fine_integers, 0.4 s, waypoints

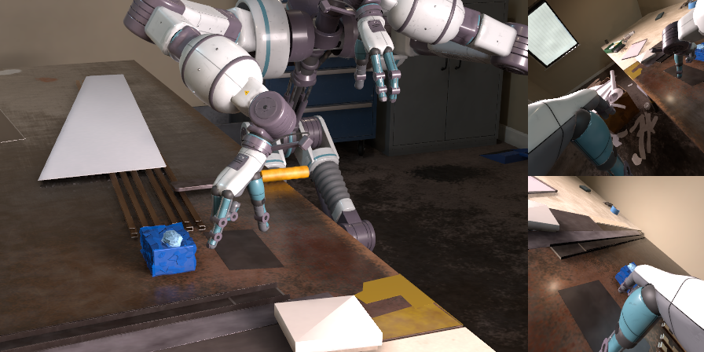R 852 -505 818, 0 -1 -100, 38 -92 1, 83, tips 21 -14 152, 22 125 154, 8 54 93. L 596 -80 1033, 0 0 -100, -100 0 0, 119, tips 21 14 152, 30 -130 154, 6 -130 154. Camera 2445 -1016 1469, -90 32 -30, 34 94 0
85207,-50466,81818,30718,6115,-57,8317,2141,-1379,15180,2200,12546,15411,840,5410,9260,59556,-7963,103334,22201,-22223,4,11900,2142,1352,15194,2992,-12964,15358,578,-13017,15446

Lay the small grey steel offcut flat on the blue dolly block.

85265,-51991,82021,28403,13258,-44,8345,2145,-1396,15211,2194,12964,15252,840,5428,9242,59568,-7965,103324,22204,-22225,0,11900,2142,1352,15194,2992,-12964,15358,578,-13017,15446
